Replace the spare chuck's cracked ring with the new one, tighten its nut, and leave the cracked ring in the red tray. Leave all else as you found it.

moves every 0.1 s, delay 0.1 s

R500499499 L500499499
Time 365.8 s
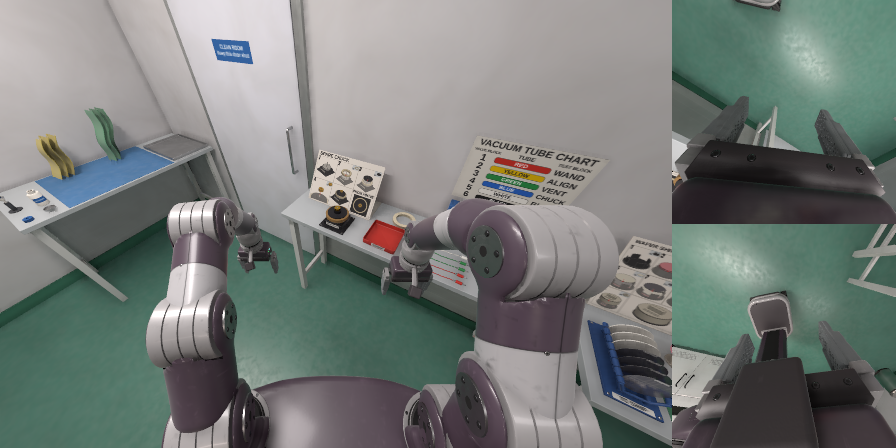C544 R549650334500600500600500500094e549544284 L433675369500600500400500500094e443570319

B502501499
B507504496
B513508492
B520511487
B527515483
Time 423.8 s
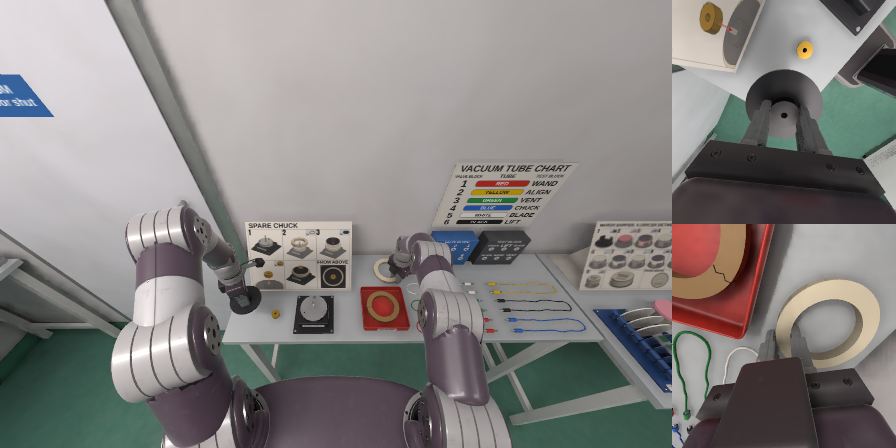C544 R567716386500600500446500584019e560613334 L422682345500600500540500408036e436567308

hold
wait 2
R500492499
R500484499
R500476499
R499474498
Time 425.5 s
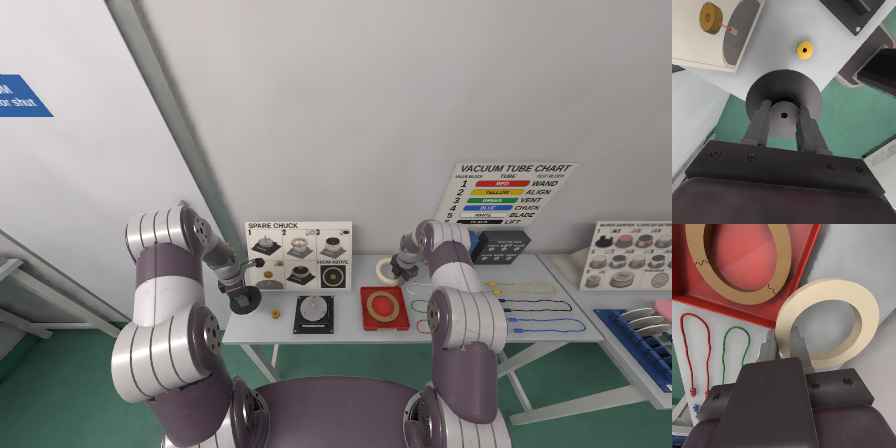C544 R565700372501600502449499586019e559591328 L422682344500600500540500408036e436567308

R489479452499503500500
R482480454498504500500
R475480456498504501500
R467483461499503501500
R460486468499503500500
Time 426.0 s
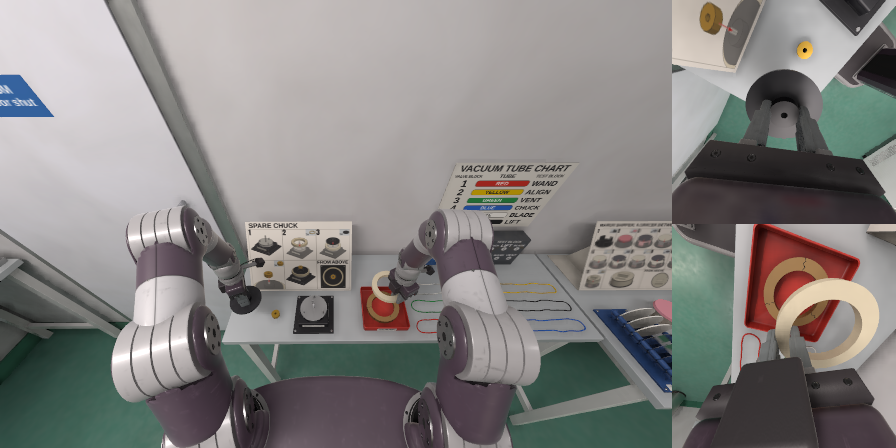C544 R555689348500600501455499589019e554572315 L422682345500600500540500408036e436567309

R453490478499503500500
R449494486499504501500
R448497490500504501500
R448498493500503501500
R448499494500503502500
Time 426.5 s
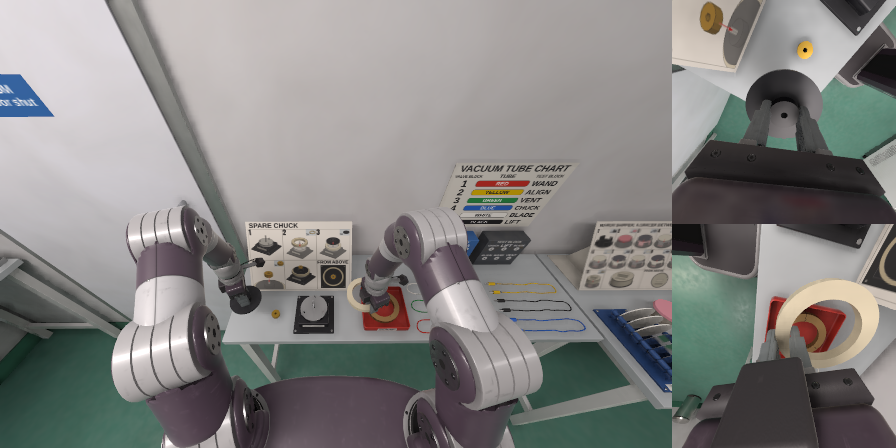C544 R529686339502600501461500592019e538566308 L422683345500600500540500408036e436567309

R448499494500503502500
R447499495500503501500
R446499495500504501500
R446498495500504501500
R448500495500503502500
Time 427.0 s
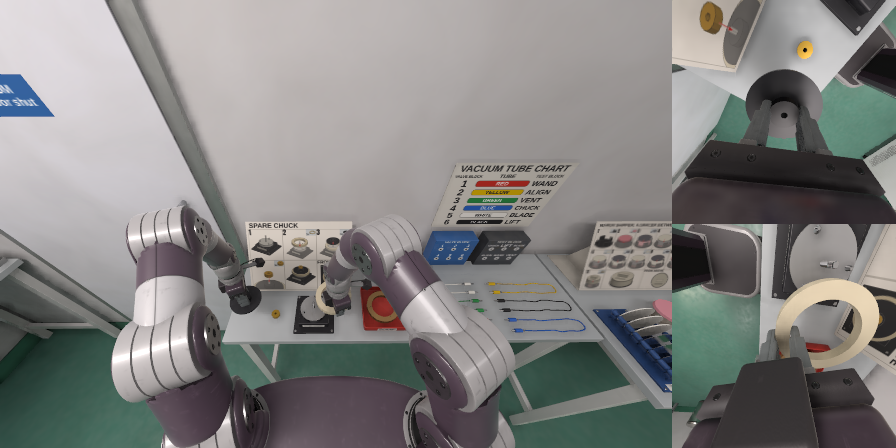C544 R498686336502600500468500595019e518569305 L423683345500600500540500408036e436567309

R458515496500503502500
R471529497500504501500
R485531498501503501500
R494527499
R499521499501501501500
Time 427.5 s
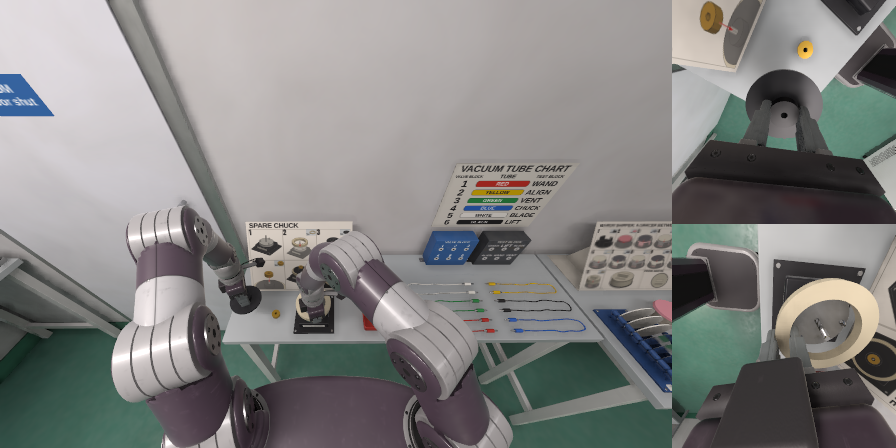C544 R484697334501600500472500596019e508579306 L423683345500600500540500408036e436567309

R501516499
R501508499 L501498498
hold
R501500499500501500500
hold
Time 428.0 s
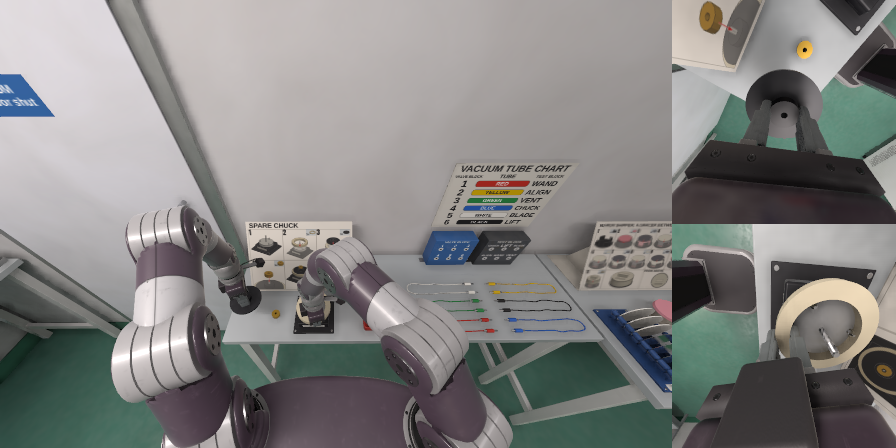C544 R484703335501600500474500596019e506585308 L423682345500600500540500408036e436567309

R501501499500500500523
hold
hold
hold
hold
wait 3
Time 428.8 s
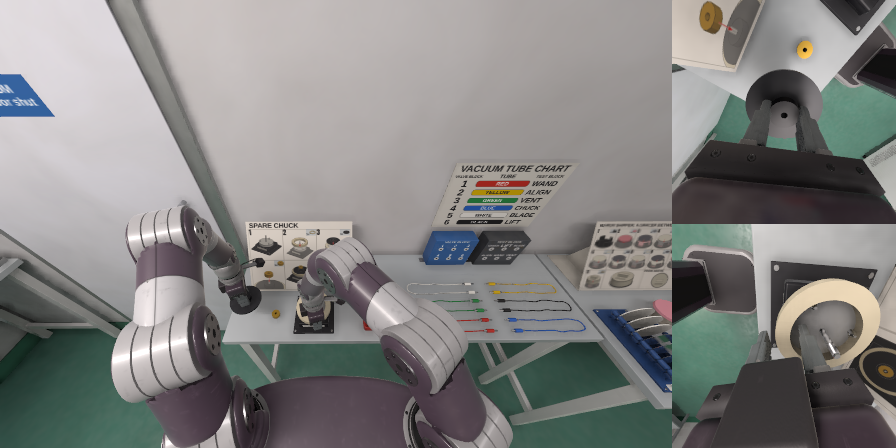C544 R484703335501600500474500596042e506585308 L423682345500600500540500408036e436567309

R502498500
hold
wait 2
R501482499
R504465499500500501500
R517462499
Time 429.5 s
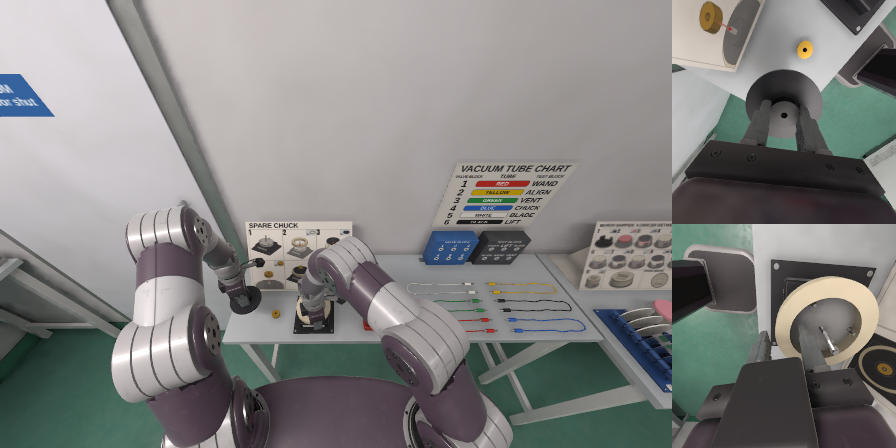C544 R485698335500600500474500596042e509579306 L423683345500600500540500408036e436567309

R533468499 L504498499
R545477500 L515499500
R550485501 L528500501
R552490500 L540500502
R553492500 L549499501
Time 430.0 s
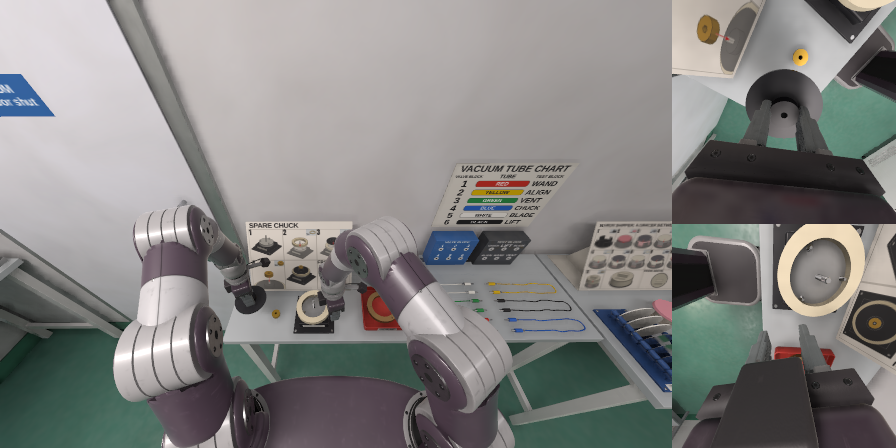C544 R504685336499600500474499596042e524567305 L431683346500600500540500408036e443566310

R553493500 L553500502
R553493499 L554501502
R552493500 L553501502
R550493501 L553499501
R540494501 L553499501
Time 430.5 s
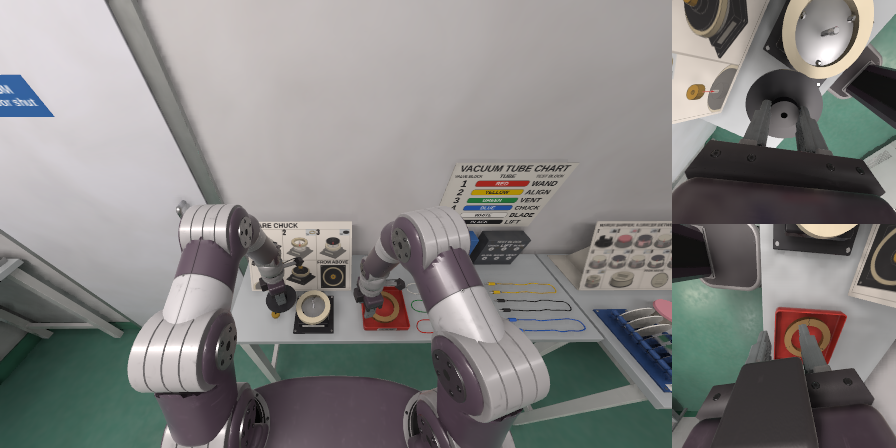C544 R532681337499600500474499596042e541562305 L458684347499600500540500408036e459567311

R529495500 L552500501
R516497500 L542503500
L529505499
L514504499
hold
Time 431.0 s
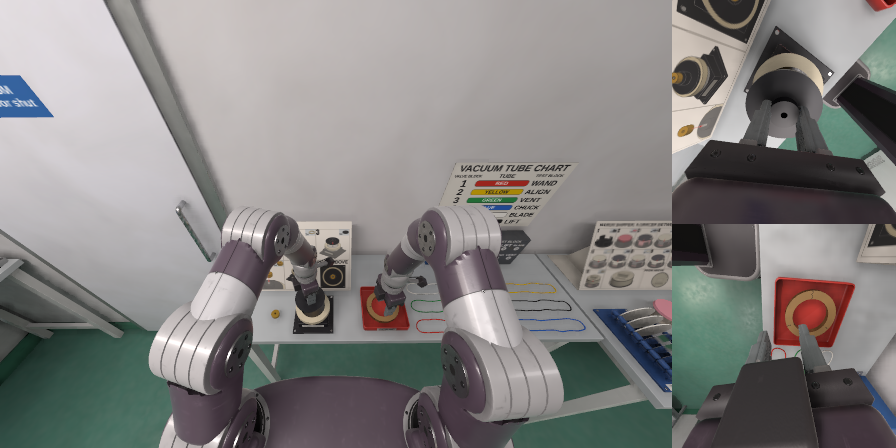C544 R542680337499600500474500596042e545561304 L479685348499600500540500408036e469569312

hold
hold
hold
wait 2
R499499499 L499499499
hold
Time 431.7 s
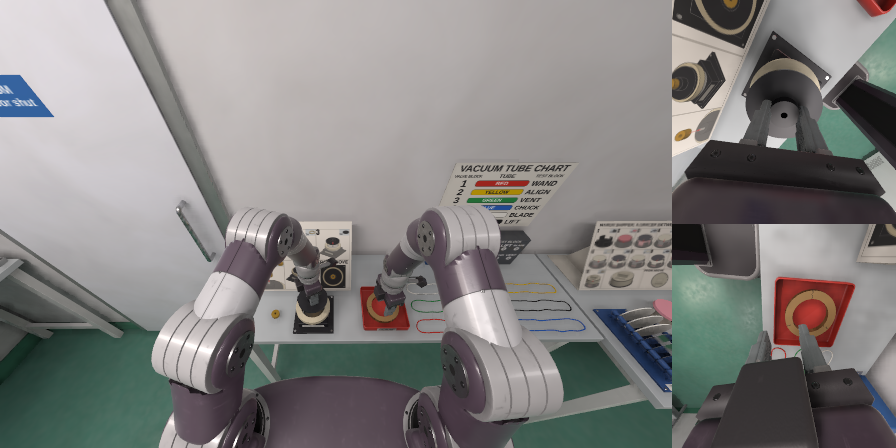C544 R542680337500600500474500596042e545561304 L480686348500600500540500408036e470569312

hold
hold
L499500499
L499503498
L499505498
L500505498
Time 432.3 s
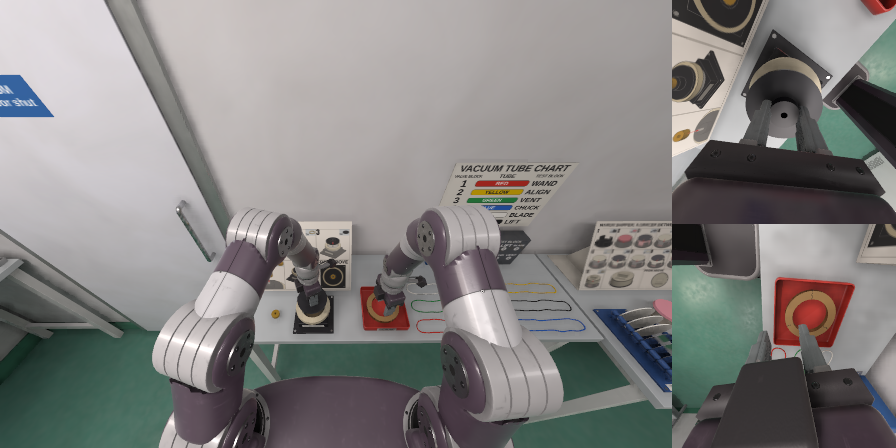C544 R542680337500600500474500596042e545561304 L480688348500600500540500408036e470570313

L500505499
L499504499
L499502499
hold
hold
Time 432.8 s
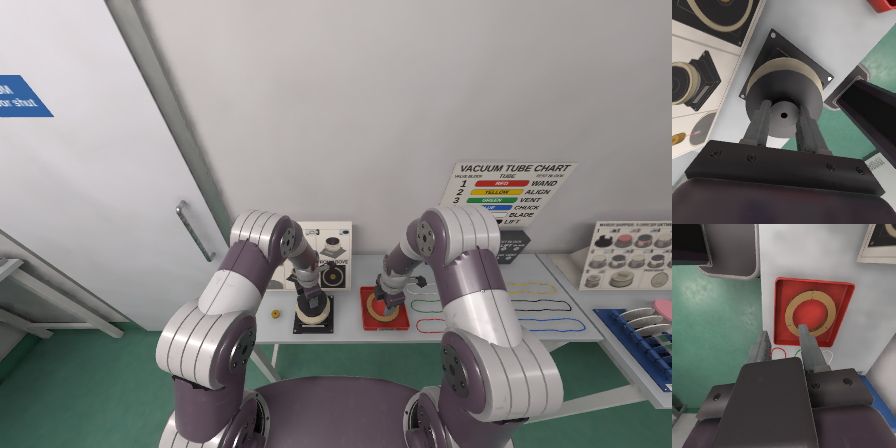C544 R542680337500600500474500596042e545561304 L480690348500600500540500408036e470572314

hold
L500508499
L500516499
L500518499
L500513499
L500506499
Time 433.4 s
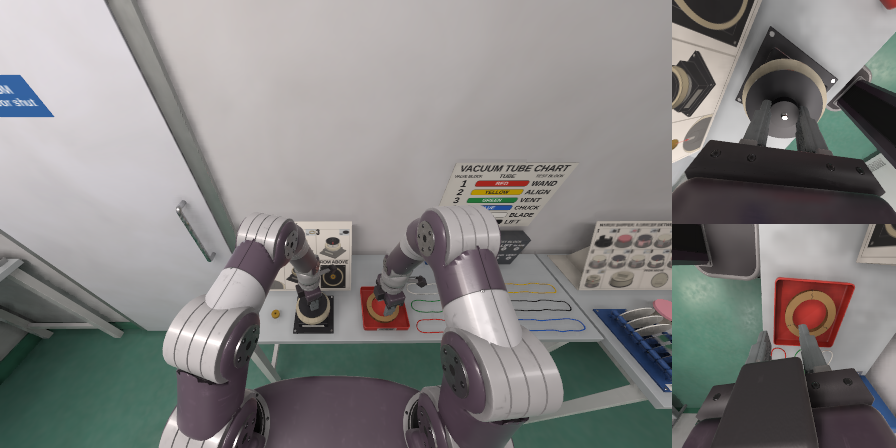C544 R542680337500600500474500596042e545561304 L480696347500600500540500408036e471577317

hold
hold
hold
L499500499500500500521
hold
L500500499
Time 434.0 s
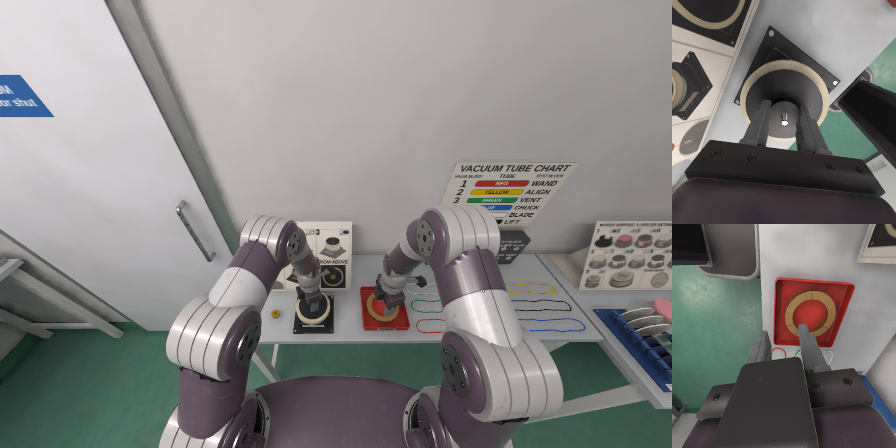C544 R542680337500600500474500596042e545561305 L480697348500600500540500408045e471578317

hold
L499490499500499500500
L497474499500497500500
L485471498501493500500
L466482498500488500500
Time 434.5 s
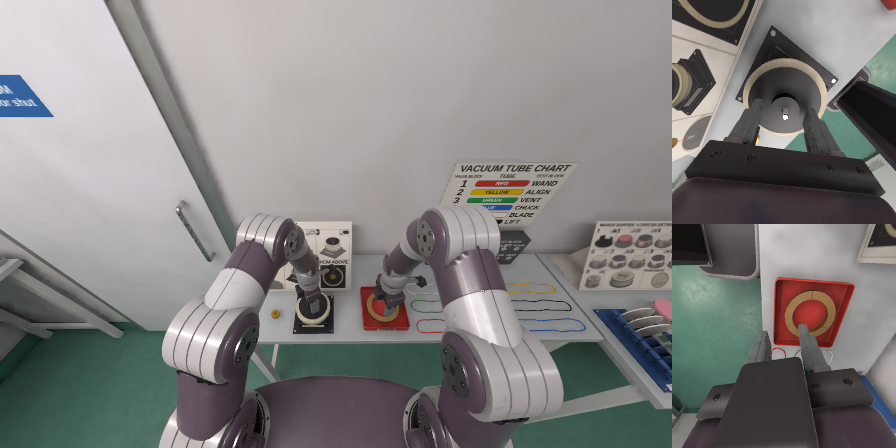C544 R542680337500600500474500596042e545561304 L479691347500600500543500410057e469571313

L452492499500485500494
L446497498500483500500
L447503497500483500500
L449511496499483501500
R500499499 L458523496500483501500
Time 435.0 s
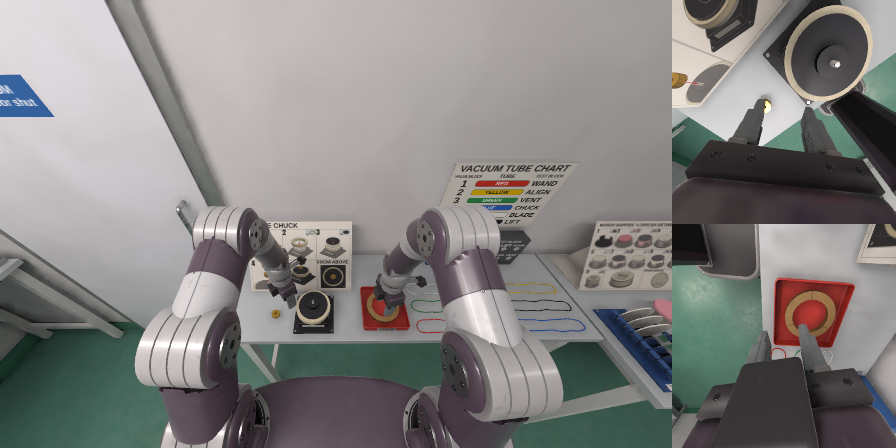C544 R542680337500600500474500596042e545561304 L453689347501600500567499426051e452570314

L471537497500483501500
L484541499500485501500
L494535499500489501500
L500522498501493501500
L501509499
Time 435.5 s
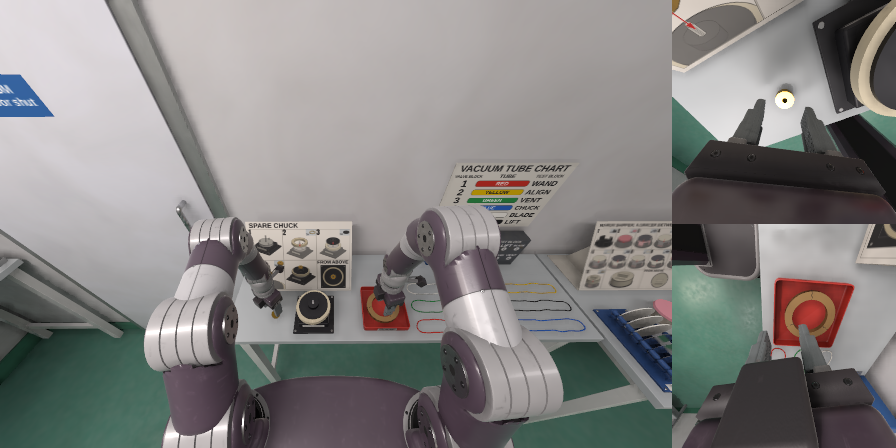C544 R542680337500600500474500596042e545561304 L443707346501600499584499445051e446585321

hold
hold
hold
L501509499
L501518499
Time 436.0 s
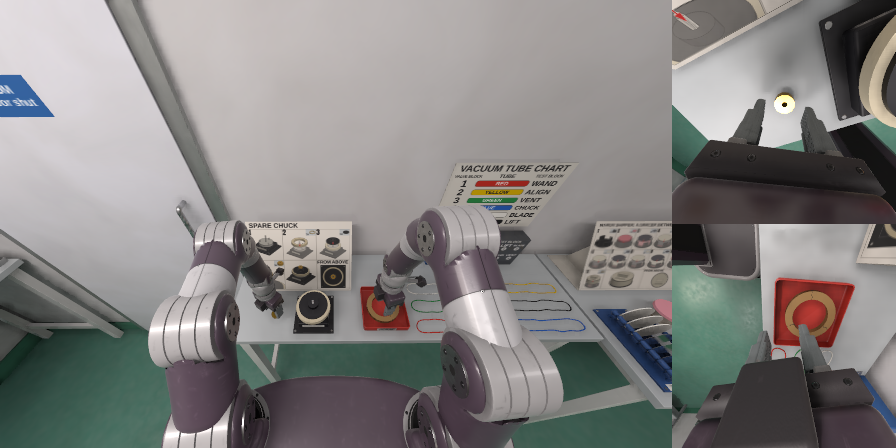C544 R542680337500600500474500596042e545561305 L443708346500600500585500447051e446585322

L501519500
L500514500
L500507499
hold
hold
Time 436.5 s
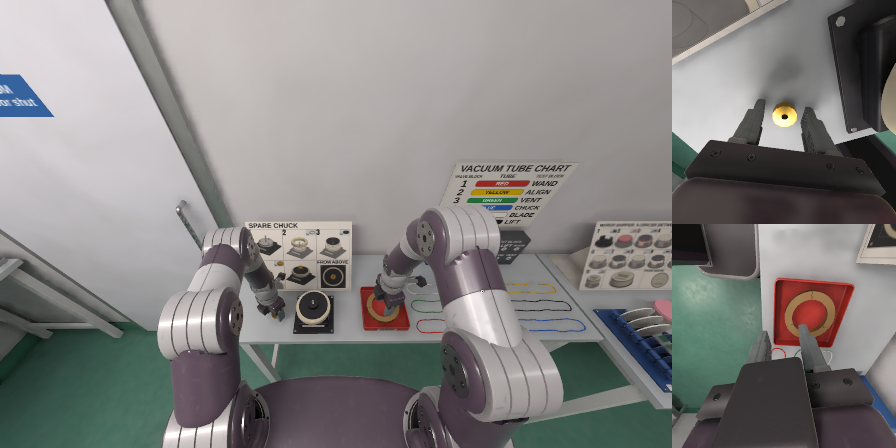C544 R542680337500600500474500596042e545561304 L443716346500600500585500447051e446592324

L500499499500500500460
L500500500500500500460
L500500500500499500460
L500499499500500500490
L501499499500500500490
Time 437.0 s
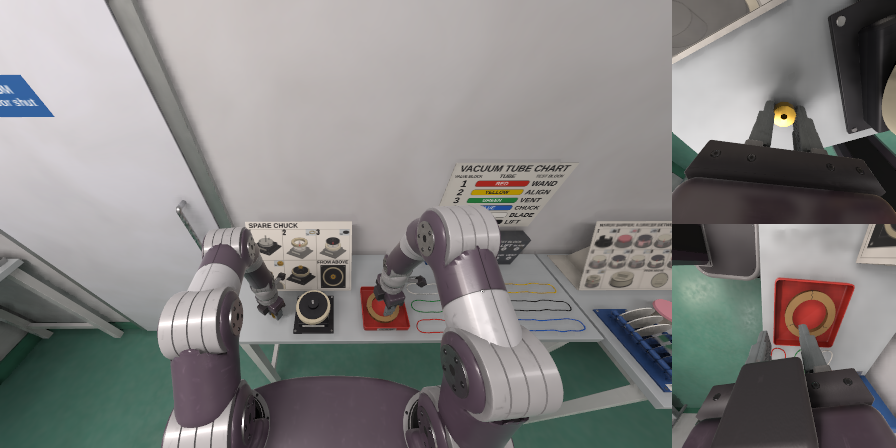C544 R542680337500600500474500596042e545561305 L443716346500600500585500447029e446593325

L501499499500500500490
hold
L500499499
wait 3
L500490499
L501480499
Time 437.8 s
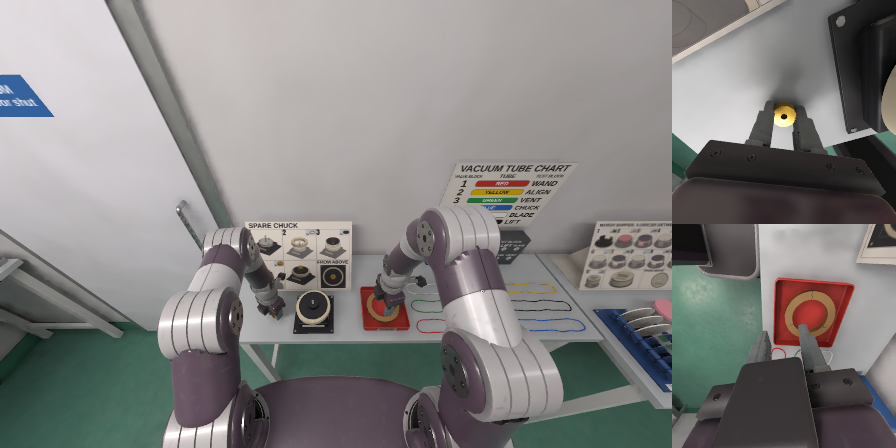C544 R542680337500600500474500596042e545561304 L443715346500600500585500447029e446591324

L501473499
L501472500
L500481500
hold
hold
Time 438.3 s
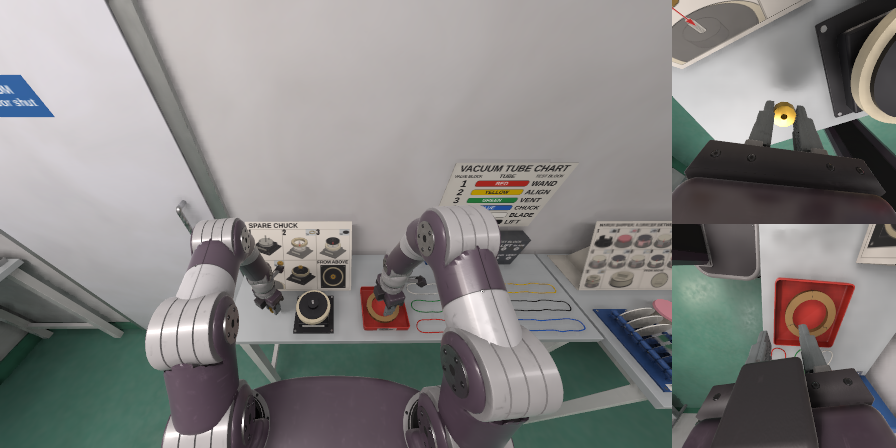C544 R542680337500600500474500596042e545561305 L443705346500600500585500447029e446582321

hold
L501479498
L504459497
L516454497
L530461499
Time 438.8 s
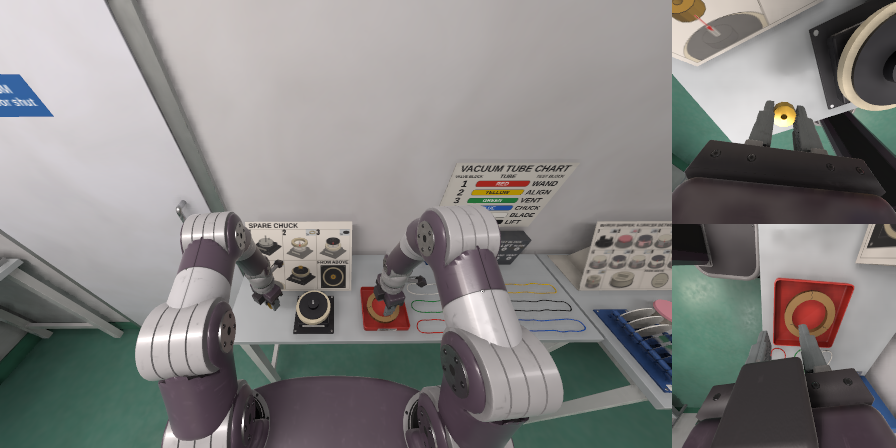C544 R542680337500600500474500596042e545561304 L444694346500600501585500447029e447575317

L543475501
L552490501
L556498501
L556500502
L545502501
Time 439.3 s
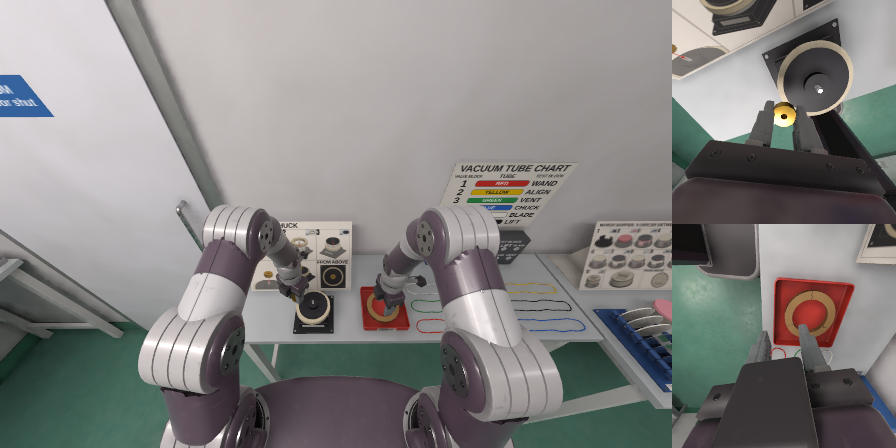C544 R542680337500600500474500596042e545561304 L469685347499600500585501447029e462568312

L531504500
L516504499
hold
hold
hold
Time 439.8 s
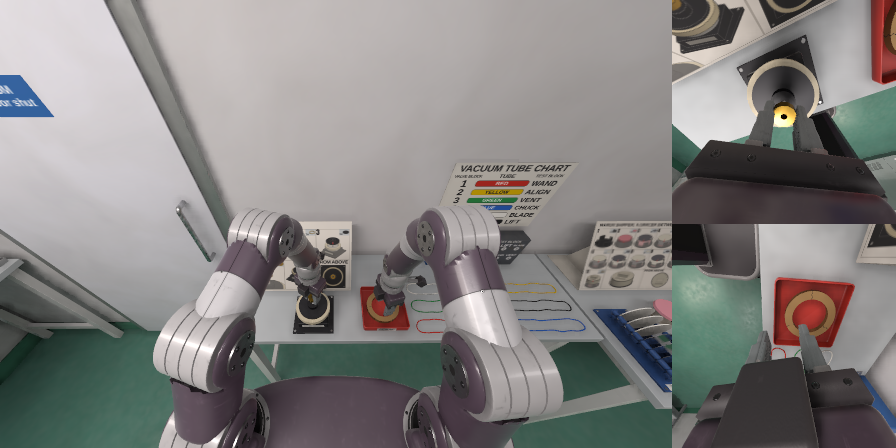C544 R542680337500600500474500596042e545561304 L480687348500600500585500447029e471570313

L499501499
L499503499
L500505498
L500505498
L500505499
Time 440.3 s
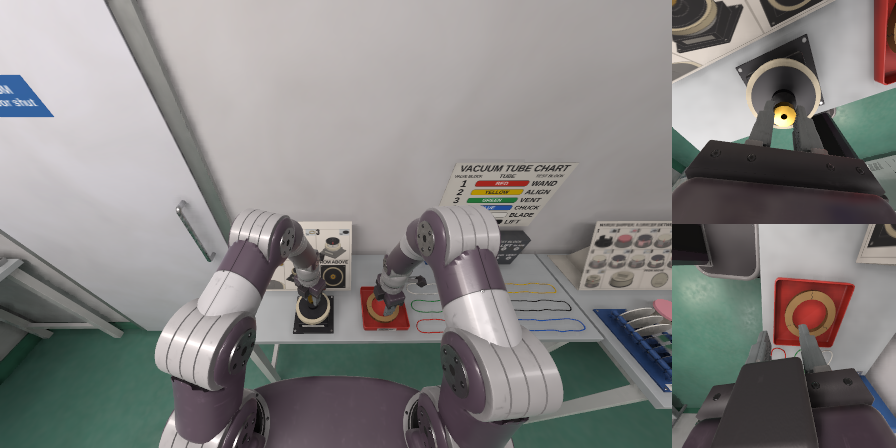C544 R542680337500600500474500596042e545561304 L480689348500600500585500447029e471571313

L500505499
hold
hold
hold
L499503499
L499506500500503500500
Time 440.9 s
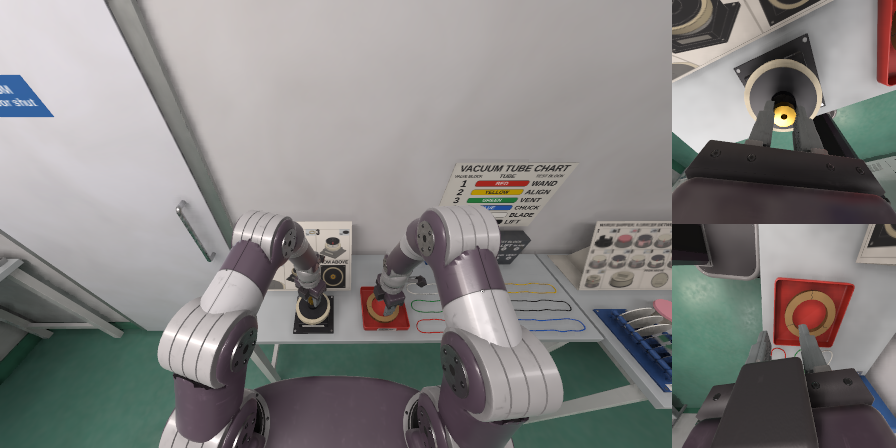C544 R542680337500600500474500596042e545561304 L480691348500600500585500447029e471573315

L500504500501522500500
L500501499501543500500
L500501499500553500500
L500501499500555500500
L500501499501555500500
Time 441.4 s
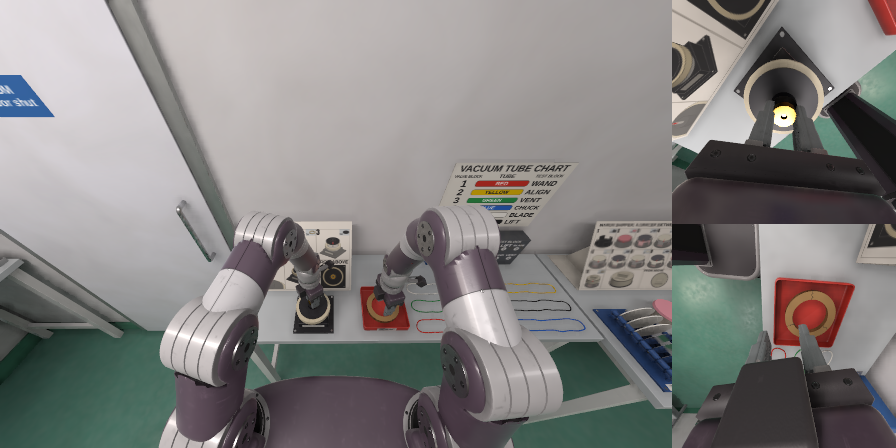C544 R542680337500600500474500596042e545561305 L480692348500600500546500411029e471574315

L500501499501554500500
L500501499500554500500
L500501499500555500500
L499501500500555500500
L499501500500555500500
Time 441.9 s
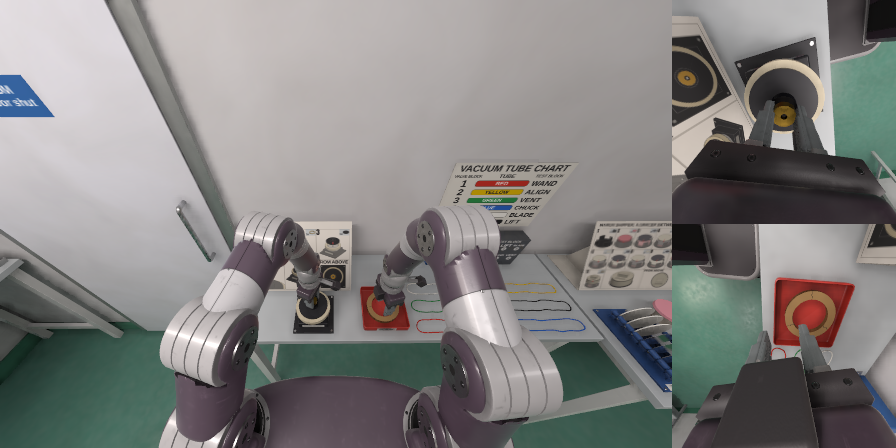C544 R542680337500600500474500596042e545561305 L480692348500600500449500414029e471574315

L499501499500555500500
L499501499500555500500
L499501499500555500500
L499501499500554500500
L499501499500554500500
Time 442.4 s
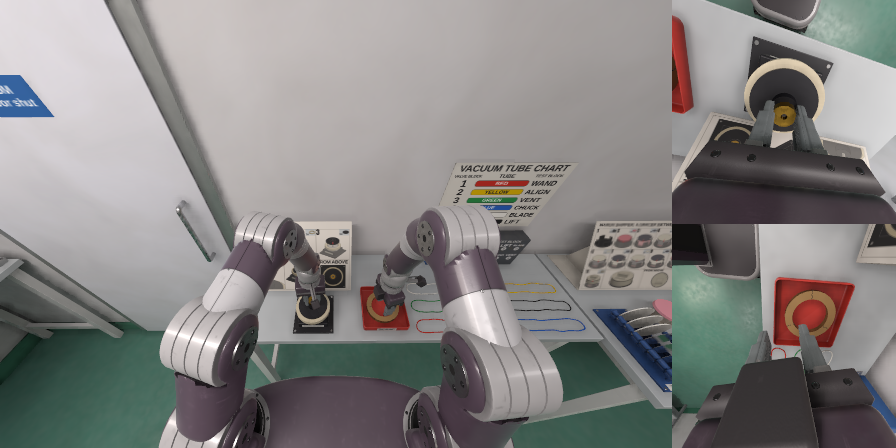C544 R542680337500600500474500596042e545561305 L480692348500600500400500499029e471574315

L500501500500555500500
L500501500500555500500
L499501500500555500500
L499501500500555500500
L500501499500555500500
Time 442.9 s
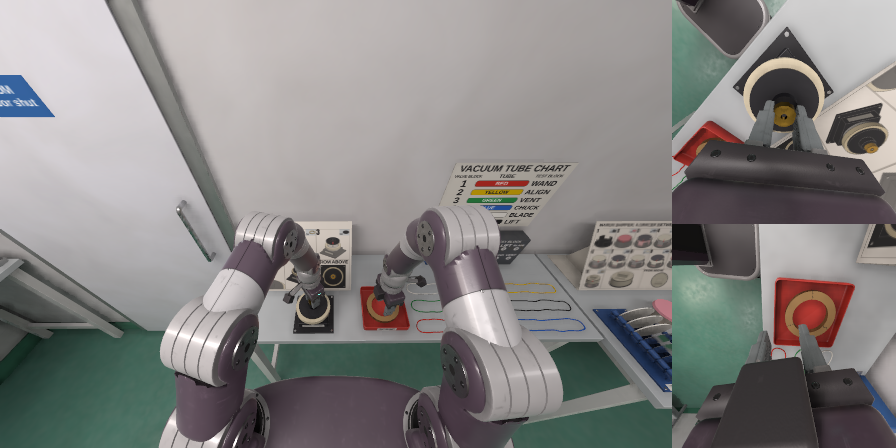C544 R542680337500600500474500596042e545561305 L480692348500600500447500585029e471574315

L500501499500555500500
L499501499500555500500
L499501499500554500500
L499501499500554500500
L499501499500555500500
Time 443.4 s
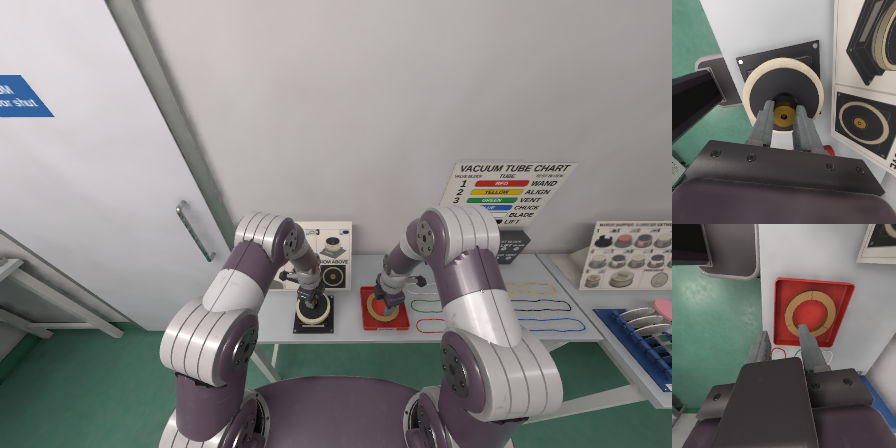C544 R542680337500600500474500596042e545561305 L480692348500600500544500590029e471574315

L499501499500555500500
L499501499500555500500
L499501499500551500500
L499501499500532500500
hold
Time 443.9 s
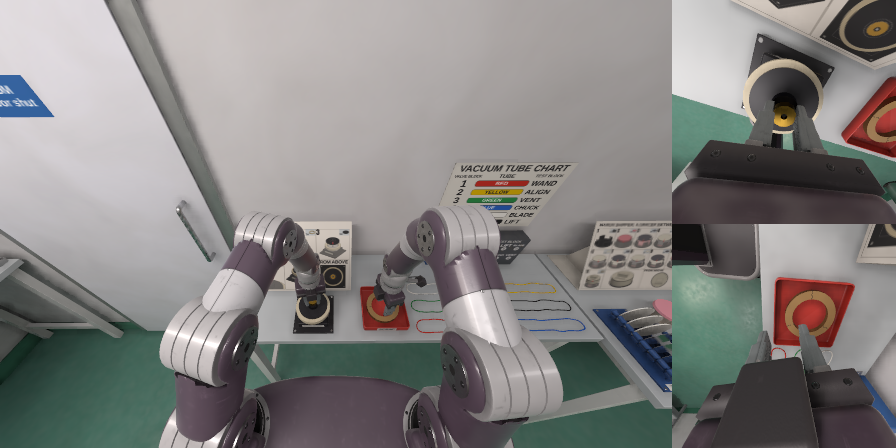C544 R542680337500600500474500596042e545561305 L480693348500600500599500511029e471574315

L499501499500502500500
hold
L499502499500500500515
L499502499500499500512
L500500500500494500500
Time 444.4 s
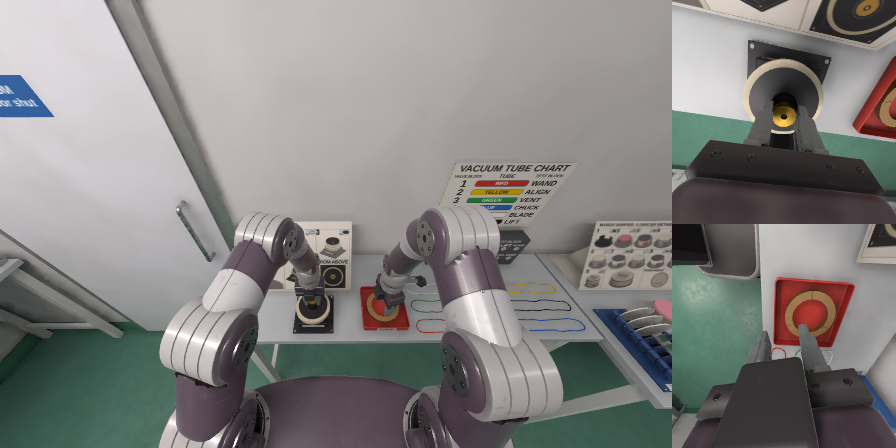C544 R542680337500600500474500596042e545561305 L480693348500600500600500501044e471574315

L500498499500475500500
L500498499500455501500
L500498499500446501500
L500499499500444500500
L500499499500444500500
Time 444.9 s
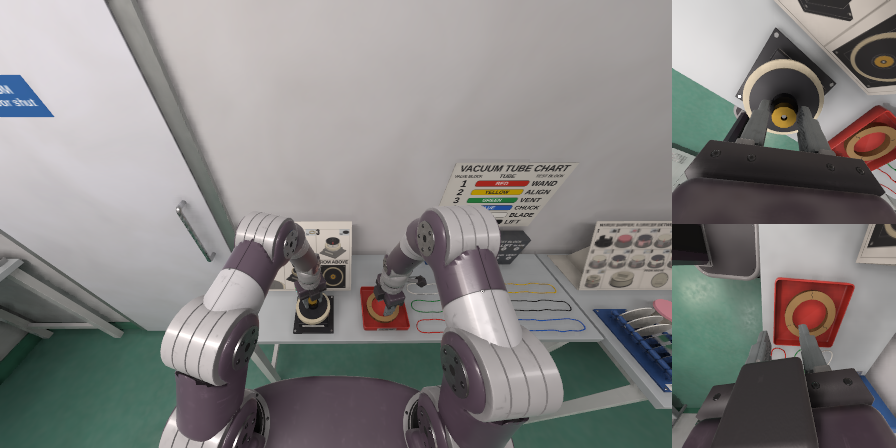C544 R542680337500600500474500596042e545561304 L480693348500600500583500555041e471574315

L500499499500445500500
L500499500500445500500
L500499499500445500500
L500499499500445500500
L500499499500444500500
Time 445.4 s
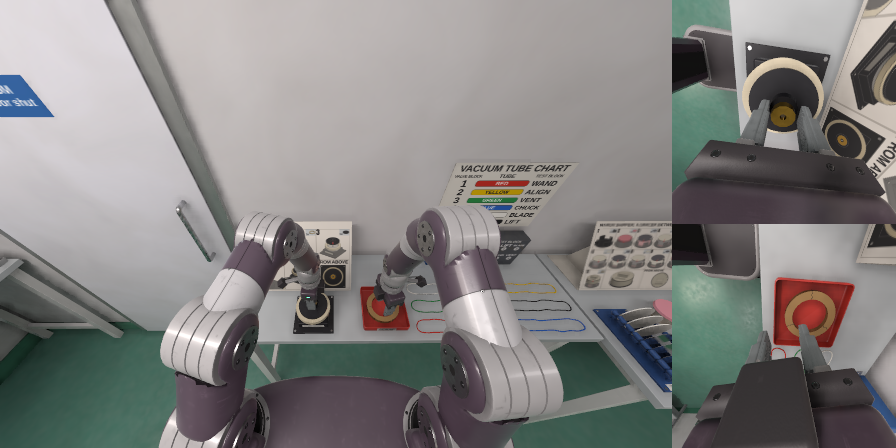C544 R542680337500600500474500596042e545561304 L480693348500600500494500600041e471574315

L500499499500444500500
L500499499500445500500
L500499499500445500500
L500499499500445500500
L500499499500445500500
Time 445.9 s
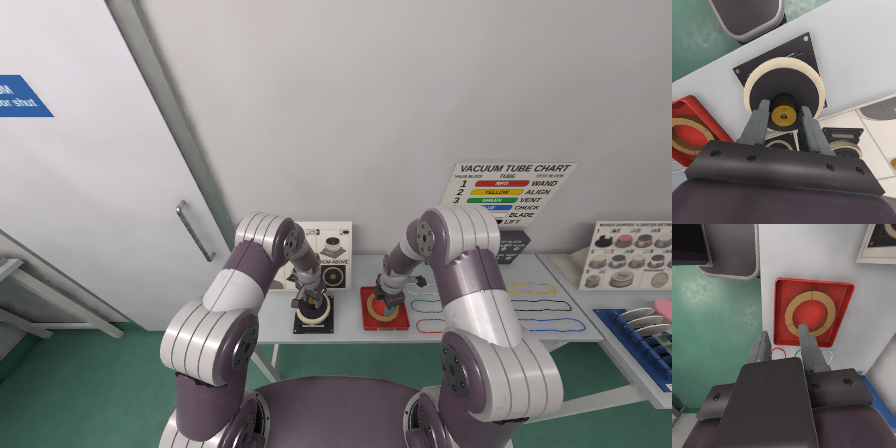C544 R542680337500600500474500596042e545561304 L480693348500600500406500535041e471574315

L500499499500445500500
L499499499500444500500
L499499499500444500500
L500499499500445500500
L500499499500445500500
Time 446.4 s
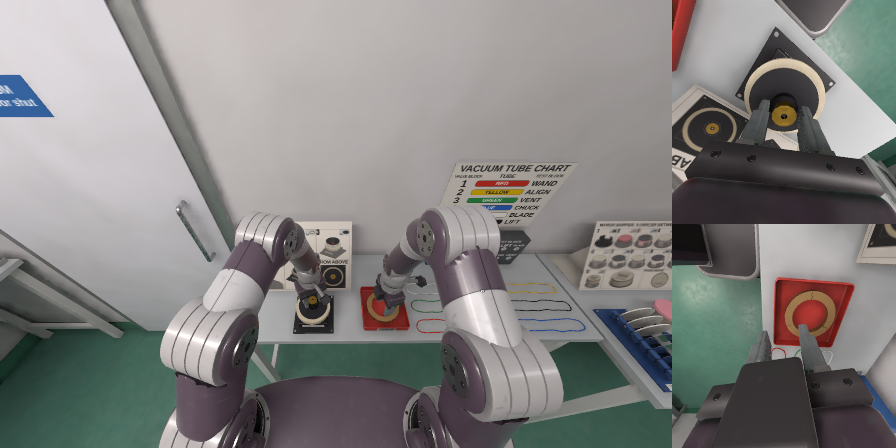C544 R542680337500600500474500596042e545561304 L480693348500600500423500436041e471574315

L500499499500445500500
L499498499501445500500
L499498499501444500500
L500499499500444500500
L500499499500445500500
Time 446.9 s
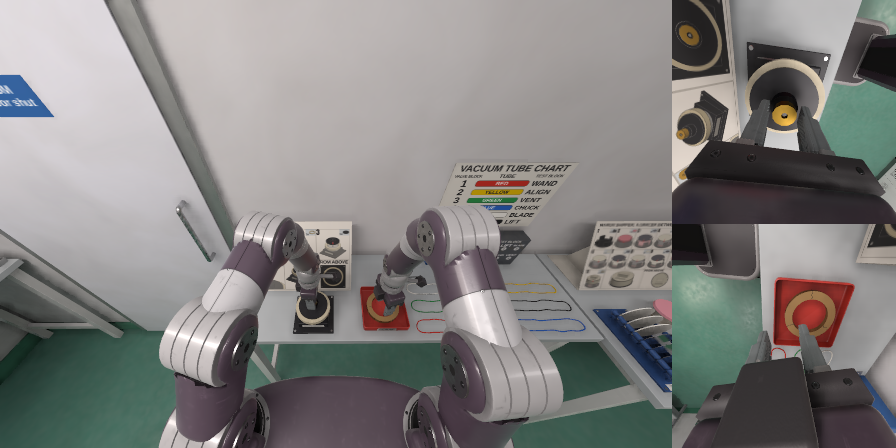C544 R542680337500600500474500596042e545561304 L480692348500600500517500401041e471574315

L500499499500449500460
L500499499500470500500
L500500499500495500500
L499500500501524500500
L500500500501545500500
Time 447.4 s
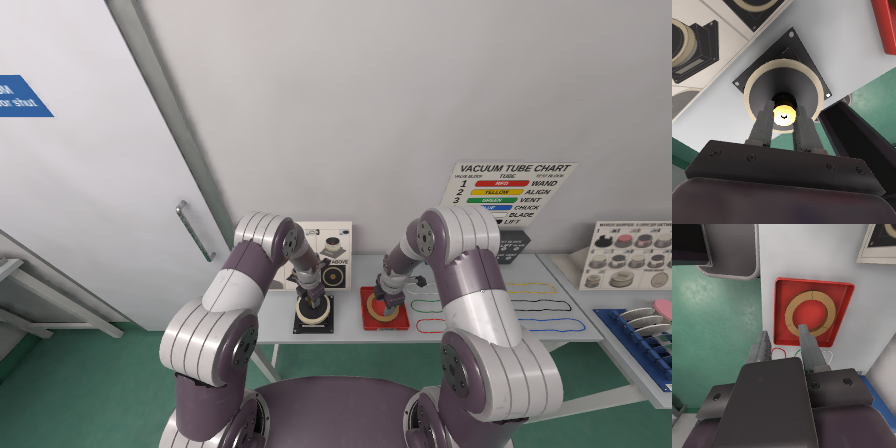C544 R542680337500600500474500596042e545561305 L480692348500600500563500422029e471574315

L500500500500555500500
L500500500500556500500
L500500500501556500500
L499500500500556500500
L499500500500556500500
